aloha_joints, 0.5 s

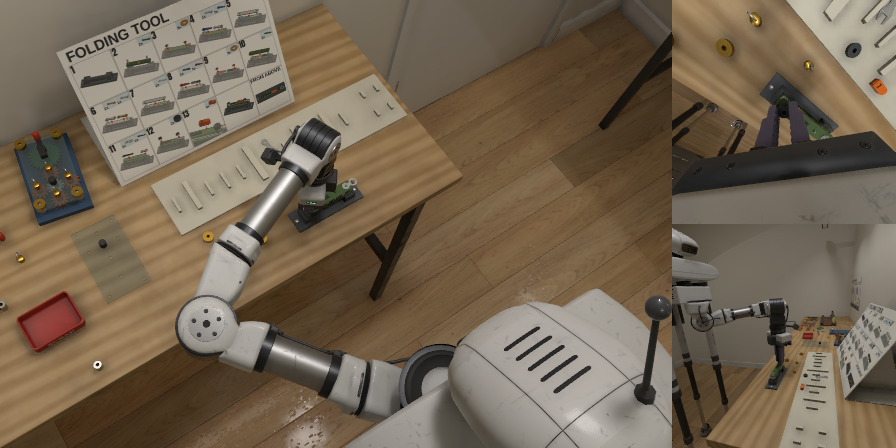R joints -48 94 83 111 83 95 60, 694 -66 913, 0 0 -100, 83 -56 0, 15. Torso joints 587. Base. Camera 193 325 2143, 32 -30 -90, -52 -85 10
[-0.829, 1.648, 1.441, 1.941, 1.450, 1.666, 1.039, 0.14, 0.587, 0.000, 0.000, 0.000]

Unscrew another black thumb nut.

[-0.836, 1.707, 1.477, 1.939, 1.406, 1.608, -0.070, 0.00, 0.585, 0.000, 0.000, 0.000]
